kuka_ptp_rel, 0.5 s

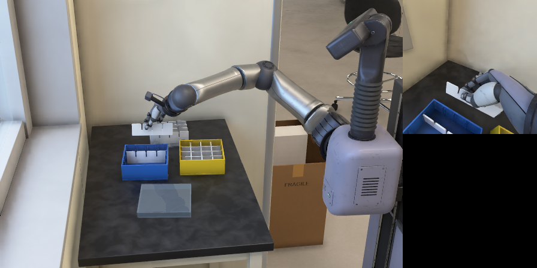R joints 127 49 58 91 -117 -89 140, 603 -314 104, 57 -4 -82, -3 -100 3, 0, tips 13 33 104, 20 43 105, 5 43 104, -8 36 47. Torso joints 617. Base. Camera 559 1257 845, -7 -89 -44, -100 8 0

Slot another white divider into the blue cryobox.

PTP_REL {A1 -4.25, A2 -10.88, A3 1.64, A4 -5.56, A5 2.61, A6 -2.78, A7 5.83}
SET_torso({t1 1.3})
